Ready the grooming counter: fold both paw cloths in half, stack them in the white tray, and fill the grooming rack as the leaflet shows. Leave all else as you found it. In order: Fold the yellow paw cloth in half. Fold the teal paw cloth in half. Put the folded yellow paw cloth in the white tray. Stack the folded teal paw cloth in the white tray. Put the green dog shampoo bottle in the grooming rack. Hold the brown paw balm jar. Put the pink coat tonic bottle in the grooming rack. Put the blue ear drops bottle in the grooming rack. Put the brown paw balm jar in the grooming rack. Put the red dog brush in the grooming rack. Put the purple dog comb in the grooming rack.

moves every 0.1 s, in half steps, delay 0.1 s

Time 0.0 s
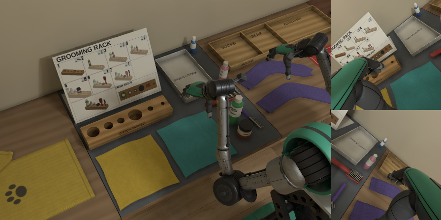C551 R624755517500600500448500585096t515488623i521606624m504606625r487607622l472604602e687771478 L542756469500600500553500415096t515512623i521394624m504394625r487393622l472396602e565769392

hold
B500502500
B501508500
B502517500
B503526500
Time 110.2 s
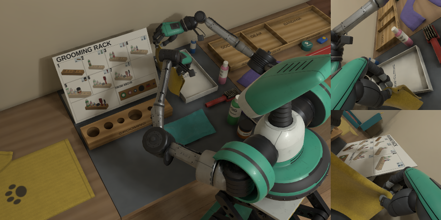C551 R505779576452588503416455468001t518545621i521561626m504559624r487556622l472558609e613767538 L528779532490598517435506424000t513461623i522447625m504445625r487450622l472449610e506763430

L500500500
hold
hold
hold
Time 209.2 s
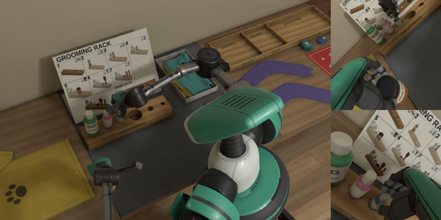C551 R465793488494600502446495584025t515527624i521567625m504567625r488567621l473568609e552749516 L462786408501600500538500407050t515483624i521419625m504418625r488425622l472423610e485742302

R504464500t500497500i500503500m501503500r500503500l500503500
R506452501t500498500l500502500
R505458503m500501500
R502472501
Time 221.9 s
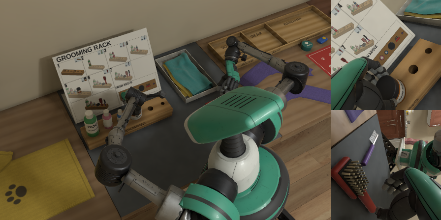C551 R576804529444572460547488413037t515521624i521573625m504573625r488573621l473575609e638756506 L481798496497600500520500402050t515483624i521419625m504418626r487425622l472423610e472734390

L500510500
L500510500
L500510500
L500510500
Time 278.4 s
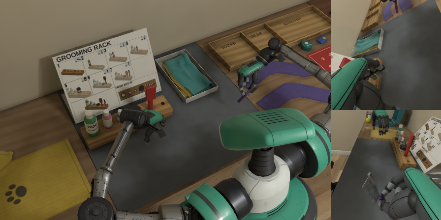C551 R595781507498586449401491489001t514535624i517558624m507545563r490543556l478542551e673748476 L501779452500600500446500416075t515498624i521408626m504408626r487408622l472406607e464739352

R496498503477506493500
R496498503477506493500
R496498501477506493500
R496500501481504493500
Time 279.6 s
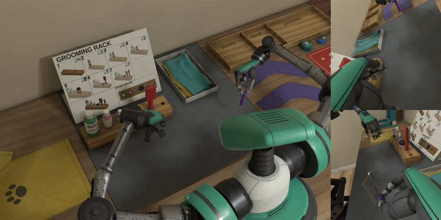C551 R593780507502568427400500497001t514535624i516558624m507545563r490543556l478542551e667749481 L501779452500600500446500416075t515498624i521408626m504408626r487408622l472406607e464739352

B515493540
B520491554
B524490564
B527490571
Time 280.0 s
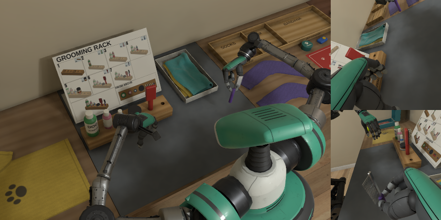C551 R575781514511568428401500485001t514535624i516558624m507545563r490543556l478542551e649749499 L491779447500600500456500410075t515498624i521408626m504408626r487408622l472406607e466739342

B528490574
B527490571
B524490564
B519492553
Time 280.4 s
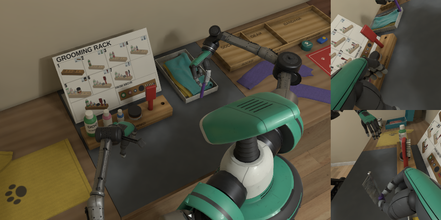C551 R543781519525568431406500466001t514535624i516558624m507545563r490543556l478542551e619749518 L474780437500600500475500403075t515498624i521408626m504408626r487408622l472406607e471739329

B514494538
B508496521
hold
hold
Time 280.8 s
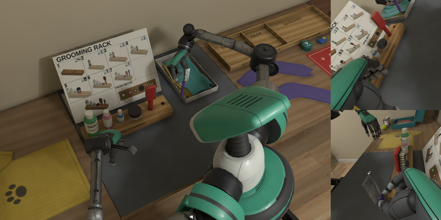C551 R529781519532568434410500457001t514535624i516558624m507545563r490543556l478542551e608749524 L467780431500600500484500401075t515498624i521408626m504408626r487408622l472406607e473739324

hold
hold
hold
R495500501
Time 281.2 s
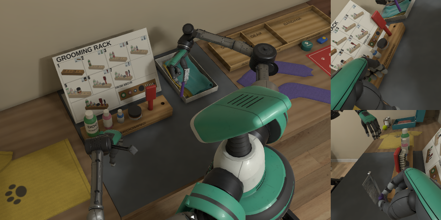C551 R529780519531568434410500457001t514535624i516558624m507545563r490543556l478542551e608749524 L467779431500600500484500401075t515498624i521408626m504408626r487408622l472406607e473739325

R490498501
R483498501501500498500t503512496
R476500502
R464504501501500498500
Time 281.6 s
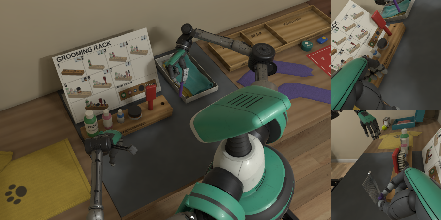C551 R527780519532568434410501457001t515535624i516558624m507545563r490543556l478542551e606749525 L467779431500600500484500401075t515498624i521408626m504408626r487408622l472406607e473739325

R458506500501500498500
R455508496
R455510494501500498500
R458512488
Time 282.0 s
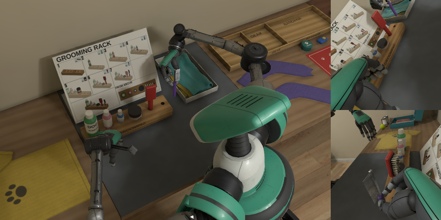C551 R519782519533568435410502457001t515535624i516558624m507545563r490543556l478542551e598750526 L467779431500600500484500401075t515498624i521408626m504408626r487408622l472406607e473739325

R462514486
R469516486
R477516488
R485512491
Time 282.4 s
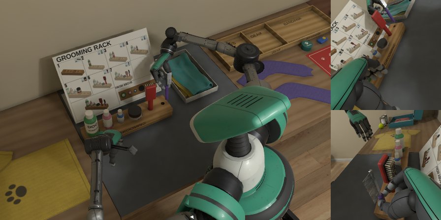C551 R511785516533568435410503457001t515535624i516558624m507545563r490543556l478542551e591751526 L467779431500600500484500401075t515498624i521408626m504408626r487408622l472406607e473739325

R490508494
hold
hold
hold
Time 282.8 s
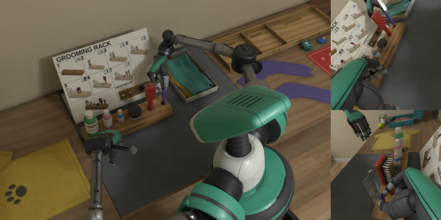C551 R509786515533568435410503457001t515535624i516558624m507545563r490543556l478542551e590752526 L467779431500600500484500401075t515498624i521408626m504408626r487408622l472406607e473739325

hold
R498500499501500503500
R497502498500500504500
R497504498497500505500
R499504497
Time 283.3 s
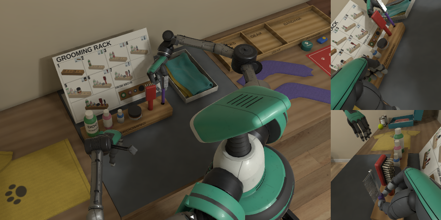C551 R508787515532569434410500457001t515535624i516558624m507545563r490543556l478542551e590752526 L467779431500600500484500401075t515498624i521408626m504408626r487408622l472406607e473739325

R499504497
R500506500
R500508500
R500508500
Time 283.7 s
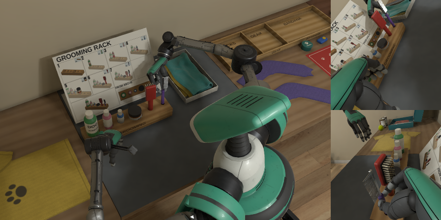C551 R508788515531568434410500457001t515535624i516558624m507545563r490543556l478542551e590753526 L467779431500600500484500401075t515498624i521408626m504408626r487408622l472406607e473739325

R500510500t501512496
R500512500
R500512500
R500510500
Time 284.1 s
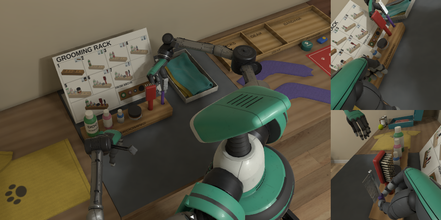C551 R508790515531568434410500457001t515535624i516558624m507545563r490543556l478542551e590753526 L467779431500600500484500401075t515498624i521408626m504408626r487408622l472406607e473739325

R500510500
R501510498
R503512499
R502512501e500496500
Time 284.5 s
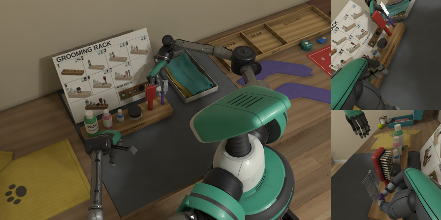C551 R508793514531568434410500457001t515535624i516558624m507545563r490543556l478542551e589754526 L467779431500600500484500401075t515498624i521408626m504408626r487408622l472406607e473739325

R499510502
R498508499
R500510500
R502512501
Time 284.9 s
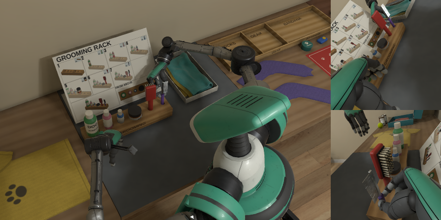C551 R508795515531568434410500457001t515535624i516558624m507545563r490543556l478542551e589754526 L467779431500600500484500401075t515498624i521408626m504408626r487408622l472406607e473739325

R500512500
R501512498
R500510500
R500508500
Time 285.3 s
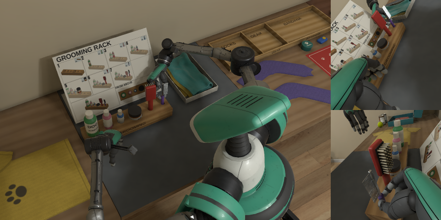C551 R508797515531568434410499457001t516536624i516558624m507545563r490543556l478542551e589755525 L467779431500600500484500401075t515498624i521408626m504408626r487408622l472406607e473739325

R501498498
hold
R500498500t499511496
hold
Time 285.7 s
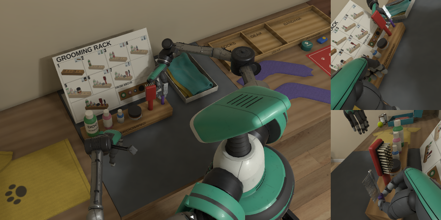C551 R508797515531568434410500457001t516536624i516558624m507545563r490543556l478542551e589755525 L467779431500600500484500401075t515498624i521408626m504408626r487408622l472406607e473739325

hold
hold
Rt500506498i501494498
Rt501500500i500499500
Rt500499500i500501500
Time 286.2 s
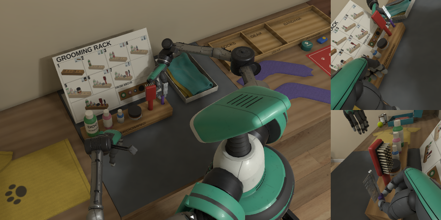C551 R508797515531568434410500457002t515535624i516558625m507545563r490543556l478542551e589755525 L467779431500600500484500401075t515498624i521408626m504408626r487408622l472406607e473739325

Rt500499500i500502500
Rt500498500i500502500
Rt500499500
hold
Rt500498500i500501500m500499505r500498504l500499504
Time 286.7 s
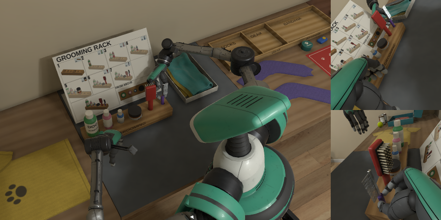C551 R508797515531568434410500457005t515533624i516561625m507545563r490543556l478542551e589755525 L467779431500600500484500401075t515498624i521408626m504408626r487408622l472406607e473739325

Rt500494500i499506500m500499504r500499503l500499503
R502498501m500499508r500498507l501498506
Rm500500505r500499504l500500503
Rm500500503r500500504l500500503
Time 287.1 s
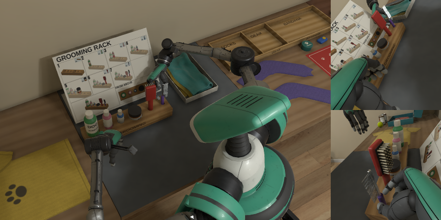C551 R508797515531568434410500457012t515528624i515566625m507543569r490541561l478540555e589755525 L467779431500600500484500401075t515498624i521408626m504408626r487408622l472406607e473739325

R499498502t500499501m499500502r500500502l500500502
R497496505m499500502r500500502
R494492513i500501500r500500502
R495490520m500500502r500500502l500500501
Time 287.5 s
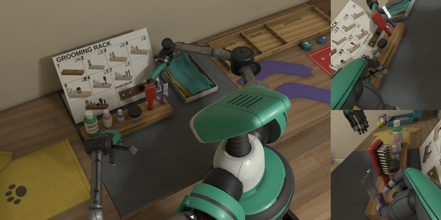C551 R508797516531568434410500457014t515526625i515567625m506543572r490541564l478540558e588755525 L467779431500600500484500401075t515498624i521408626m504408626r487408622l472406607e473739325

R498484527m500500502r500499501
R505478531m500500502r500499501
R515472533t500498500i500501501l501499501
R532468531
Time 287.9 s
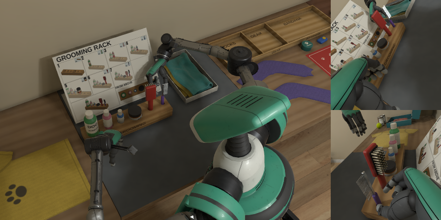C551 R508793521531568434410500457015t515526625i515568625m506543574r490540566l478540559e585754525 L467779431500600500484500401075t515498624i521408626m504408626r487408622l472406607e473739325

R545468530t500497499i500501500
R551468528t500498500
R553470528502500501500t500497500i500503500
R554472526506502501500i500503500
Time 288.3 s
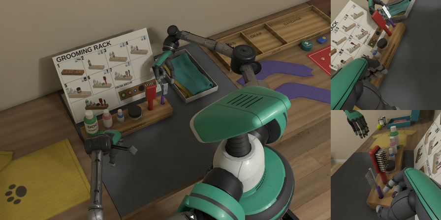C551 R516787528531568434410499457018t515523624i515570625m506543574r490540566l479539560e592752526 L467779431500600500484500401075t515498624i521408626m504408626r487408622l472406607e473739325

R557474518511504502500t501496500i500504500
R559474508514506504500t500497500
R557476499517508506500t500496500i499504500
R551478496520510505500i500503500
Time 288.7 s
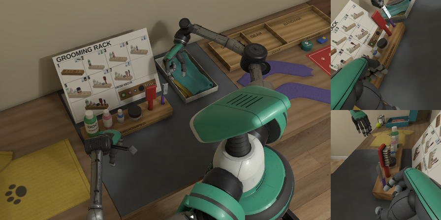C551 R528782531527574439408501460024t515520625i515574625m506543574r490540566l479539560e606750525 L467779431500600500484500401075t515498624i521408626m504408626r487408622l472406607e473739325

R548482494520510505500t500497500i500504500
R547484491520510505500i500502500
R548484490519510507500t500496500i500503500
R550482491519510507500t500497500
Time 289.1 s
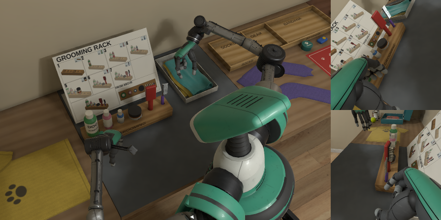C551 R537779531519584449405502467029t515517625i515578625m506543574r490540566l479539560e621748520 L467779431500600500484500401075t515498624i521408626m504408626r487408622l472406607e473739325

R550482491520508505500t500496500i500503500
R551482489520508505500e565504462
R554484488520510505500t500497500i500503500
R555484487519510507500
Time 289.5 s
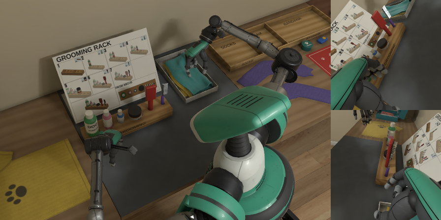C551 R547776529512591460404501474034t515513625i515580625m506543574r490540566l479539560e635748513 L467780431500600500484500401075t515498624i521408626m504408626r487408622l472406607e473739325

R556484485519510507500t500497500i500503500
R555484482520508505500
R555486482518508504500t501497500i500503500e552514445
R554486481518510504500
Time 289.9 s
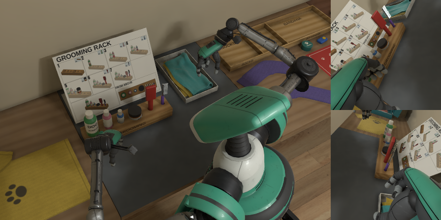C551 R559773527505596473402500481039t515510625i515583625m506543574r490540566l479539560e647750502 L467779431500600500484500401075t515498624i521408626m504408626r487408622l472406607e473739325

R552488480519510507500t500497500i500503500
R553490478520508505500
R549490478518508504500t500497500i500503500
R542492481514508504500
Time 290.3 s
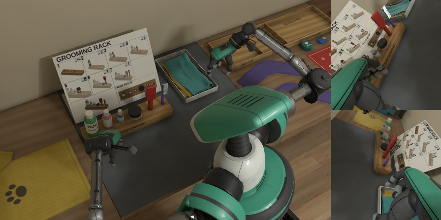C551 R569771524499599487401498487043t515507625i515586625m506543574r490540566l479539560e657753488 L467779431500600500484500401075t515498624i521408626m504408626r487408622l472406607e473739325

R534494483511506505500t500498500i500502500
R528496484510504503500
R521496489508504502500t500499500i500501500
R514498492506502501500
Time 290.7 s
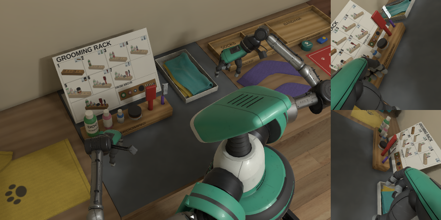C551 R575770521496600495401495491046t515505625i515588625m506543574r490540566l479539560e660755481 L467779431500600500484500401075t515498624i521408626m504408626r487408622l472406607e473739325

R508498495
hold
hold
R500500500
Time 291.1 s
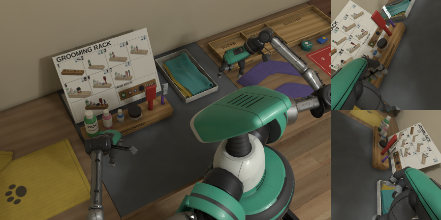C551 R577770520495600498400495492047t515505625i515589625m506543574r490540566l479539560e661757478 L467779431500600500484500401075t515498624i521408626m504408626r487408622l472406607e473739325

hold
hold
hold
hold
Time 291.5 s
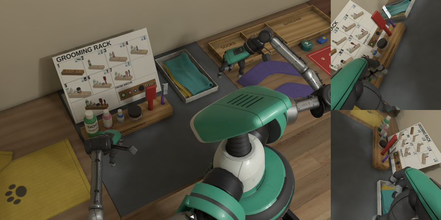C551 R577770520495600497400495492047t515505625i515589625m506543574r490540566l479539560e661756478 L467779431500600500484500401075t515498624i521408626m504408626r487408622l472406607e473739325

hold
hold
hold
hold
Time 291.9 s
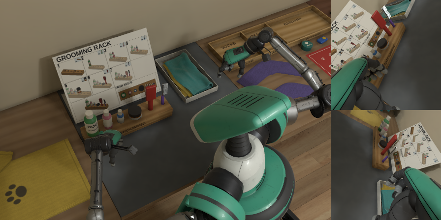C551 R577770520495600497400495492047t515505625i515589625m506543574r490540566l479539560e661756478 L467779431500600500484500401075t515498624i521408626m504408626r487408622l472406607e473739325

done
